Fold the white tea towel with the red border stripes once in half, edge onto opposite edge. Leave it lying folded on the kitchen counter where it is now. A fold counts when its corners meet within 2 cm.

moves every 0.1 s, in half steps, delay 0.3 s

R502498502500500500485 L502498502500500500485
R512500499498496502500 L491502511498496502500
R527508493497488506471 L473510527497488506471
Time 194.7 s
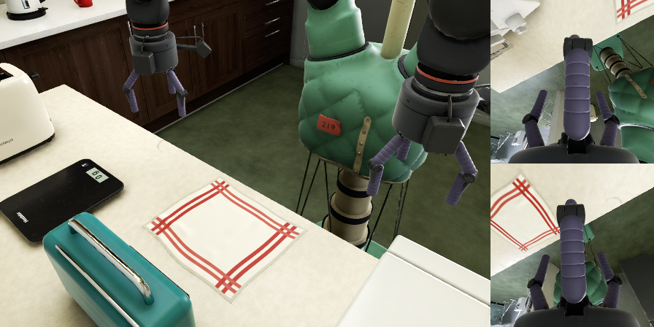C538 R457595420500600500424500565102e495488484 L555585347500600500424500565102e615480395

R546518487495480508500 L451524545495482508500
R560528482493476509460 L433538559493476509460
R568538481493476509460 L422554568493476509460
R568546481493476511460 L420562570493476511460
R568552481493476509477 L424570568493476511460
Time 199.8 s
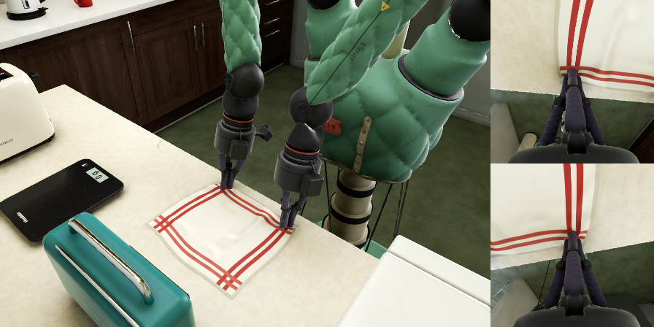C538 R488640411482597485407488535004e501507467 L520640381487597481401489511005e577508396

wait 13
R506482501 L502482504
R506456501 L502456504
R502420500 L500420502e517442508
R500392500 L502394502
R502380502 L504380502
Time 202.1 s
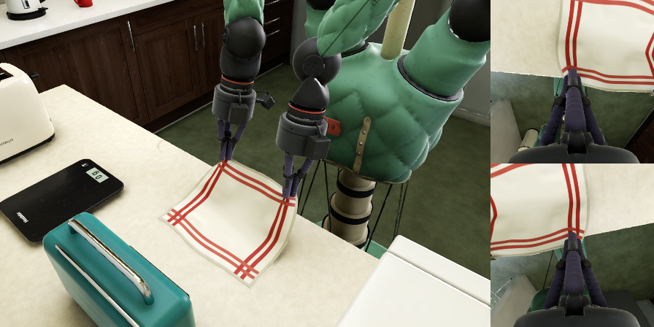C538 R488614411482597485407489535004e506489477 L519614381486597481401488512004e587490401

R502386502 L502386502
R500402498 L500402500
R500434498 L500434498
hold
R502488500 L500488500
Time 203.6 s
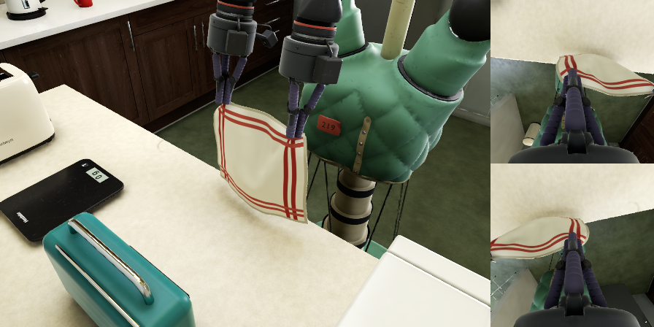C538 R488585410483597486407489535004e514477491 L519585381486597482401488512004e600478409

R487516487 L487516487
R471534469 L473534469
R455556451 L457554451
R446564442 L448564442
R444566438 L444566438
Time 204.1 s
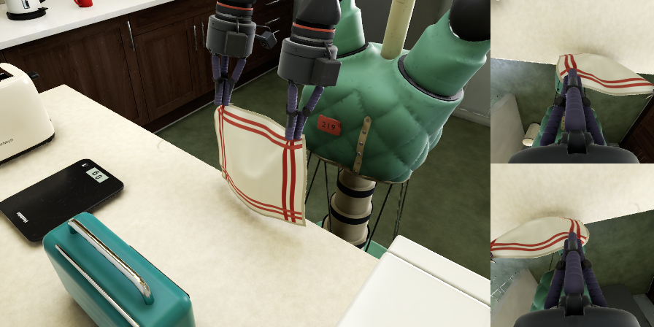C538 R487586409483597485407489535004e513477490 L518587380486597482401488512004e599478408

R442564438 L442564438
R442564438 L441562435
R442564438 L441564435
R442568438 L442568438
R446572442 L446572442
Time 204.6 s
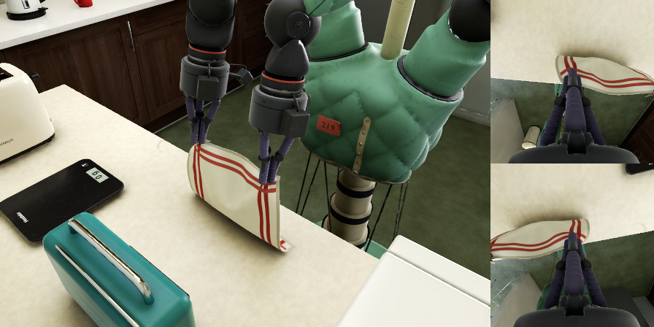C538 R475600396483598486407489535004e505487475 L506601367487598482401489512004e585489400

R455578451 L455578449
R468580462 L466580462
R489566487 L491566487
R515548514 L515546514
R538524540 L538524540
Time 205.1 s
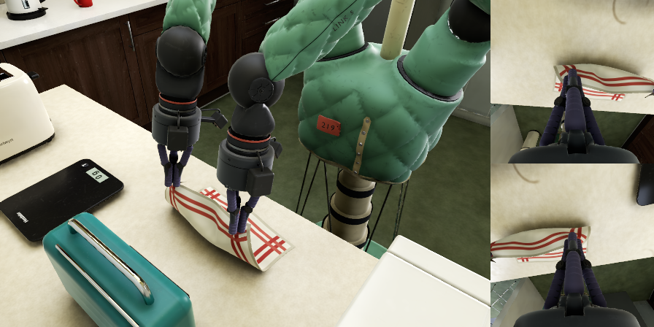C538 R463617384483598486407489535004e497502460 L494617355487598482401489512004e571505392

R554510558e504476519 L552510556
R556502560e508472523 L556504560
R551502554 L551502554
R535500534 L534500538
hold
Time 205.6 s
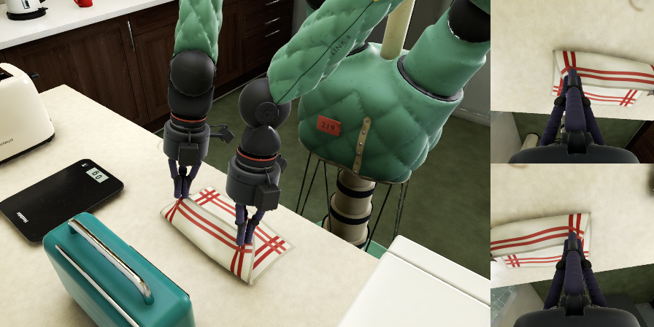C538 R469625390483597485407489535004e496504460 L500626361486597481401488512004e571507391

hold
R504498502
hold
hold
hold
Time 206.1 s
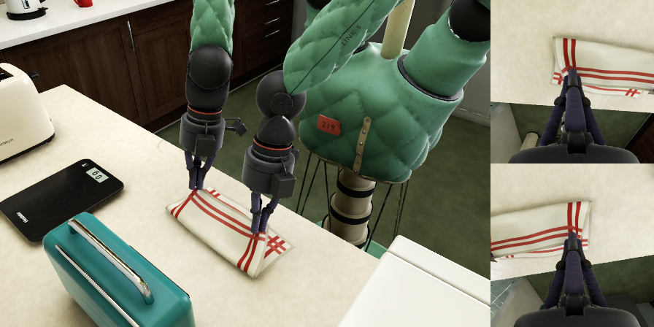C538 R473626394483597485407489535004e497502462 L504626365486597482401488512004e573505393

hold
R515506512500502500500 L513506507500502500500
R530514523500504500500 L525514515500504500500
R541520532500506500500 L536520522500506500500
R541522532 L538522524500506500500
R537534530500504500500 L533532526
R529544525 L526542523
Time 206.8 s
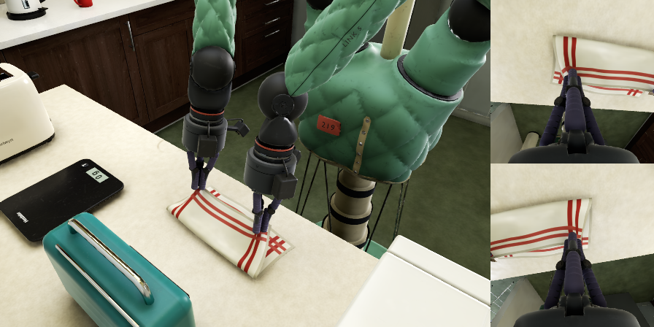C538 R475627396483598486407489536004e498502462 L506627366486597482401489513004e574505392

R522546516500502500500 L514546520
R515540506 L504540515
R512528497 L499530512
R509520495 L497520510
hold
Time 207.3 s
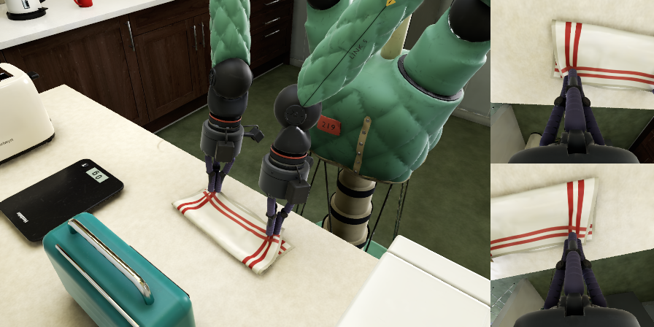C538 R483636402482597486408489538004e499507462 L512636371486597482402489515004e574509392

R504502500
hold
hold
hold
hold
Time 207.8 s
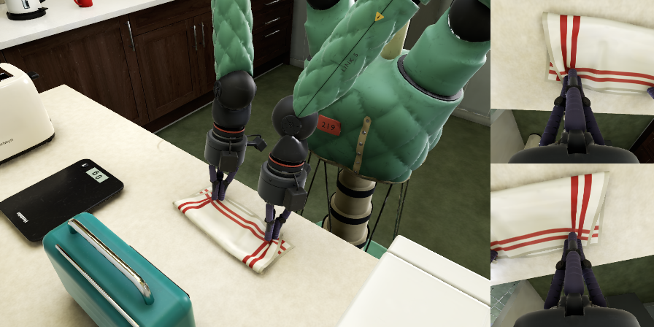C538 R484640401482597486408489538004e499509460 L511640373486597482402489515004e573511392

hold
R495498506500500500507 L507496495500500500510e497500490
R489498511500500500520 L509496487500500500520e498500484
R481498512 L512496479
R479496512500500500532 L514498479500500500533
R478496514 L512496479
R483500512 L512498483
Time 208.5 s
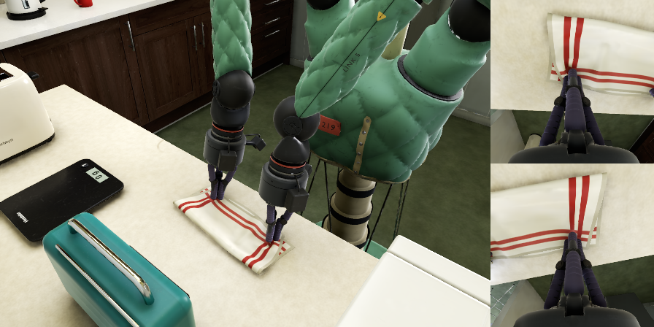C538 R482640402482597486408489538012e498509461 L512640371486597483402489515011e573510390

R489500509 L509500489
R495498506 L507498495
R498494504 L504492498
R500486504500500502503 L504484500498500500503
R500466504 L502464502
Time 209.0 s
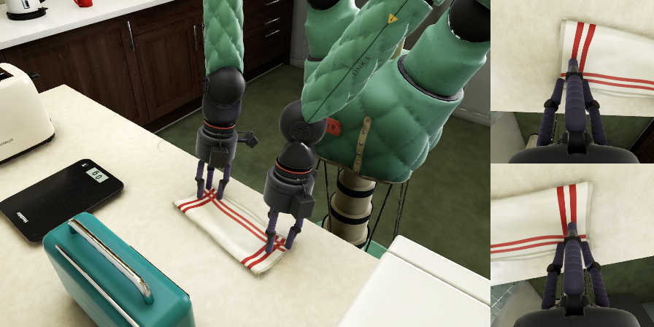C538 R479639404483598486408489538036e496508463 L514639367486597483402488515037e575510389

R502440502500500500508 L502442502500500500508
R504410502500500500500 L502412502
R504388502500500500515 L504390502500500500514
R504380502 L504380502
R504384502 L504382504
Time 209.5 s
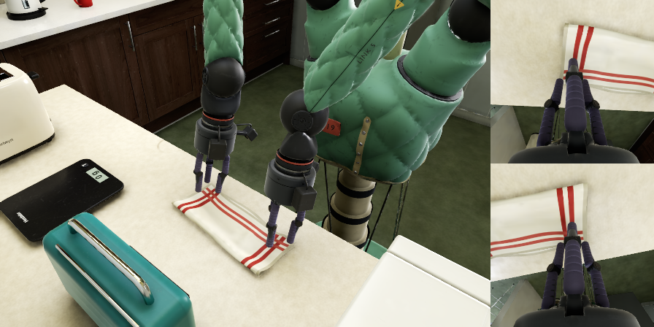C538 R478633404482597486408489538039e497505465 L514633367486597482402489515040e577507390

R504404502 L504406504
R504430502 L504430502
R502460502 L504460502
hold
hold
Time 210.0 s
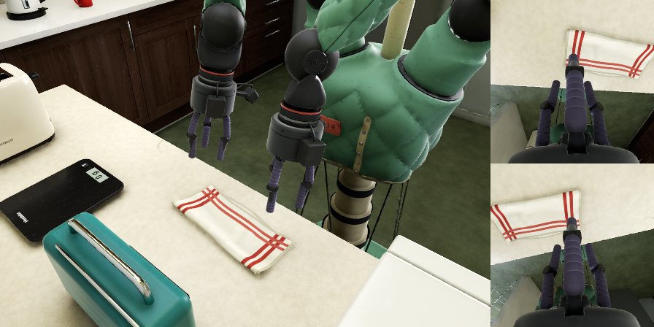C538 R479610404482597486408489538051e503490474 L515610368486597482402489515051e585492396

hold
hold
hold
hold
hold
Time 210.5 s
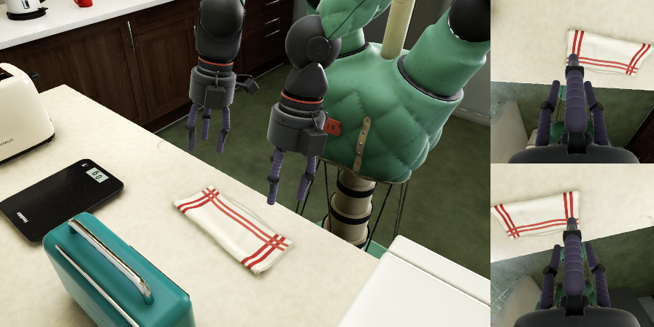C538 R479607404482597486408489538051e504488476 L515607368486597482402489515051e587490397

hold
hold
hold
hold
hold
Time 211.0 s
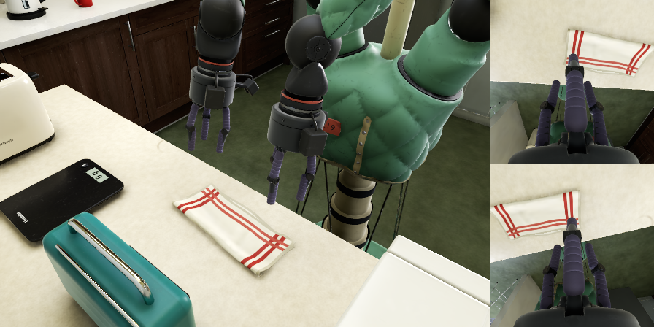C538 R479607404482597486408489538051e504488476 L515607368486597482402489515051e587490397

done
